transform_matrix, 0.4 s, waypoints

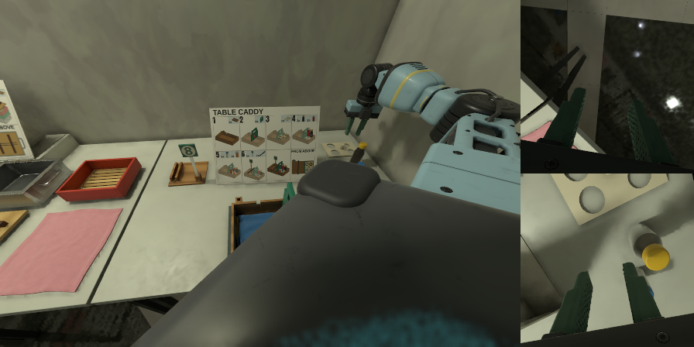R 293 -768 168, 0 0 -100, -79 -62 0, 32. L 332 327 232, 0 0 -100, -1 100 0, 43. Base. Head -45 45. Camera 121 -57 551, 50 -50 -71, -71 -71 0
right matrix: 0.616 -0.788 -0.002 0.293 -0.788 -0.616 0.001 -0.768 -0.002 0.001 -1.000 0.168; gripper: 0.032
left matrix: -1.000 -0.006 0.000 0.332 -0.006 1.000 -0.003 0.327 0.000 -0.003 -1.000 0.232; gripper: 0.043
base: 0.000 0.000 0.000
head: -0.787 0.787

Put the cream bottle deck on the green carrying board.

right matrix: 0.616 -0.788 -0.002 0.292 -0.788 -0.616 0.002 -0.768 -0.002 0.000 -1.000 0.168
left matrix: -1.000 -0.006 0.000 0.331 -0.006 1.000 -0.002 0.327 0.000 -0.002 -1.000 0.232
base: 0.028 -0.059 0.002
head: -0.784 0.787
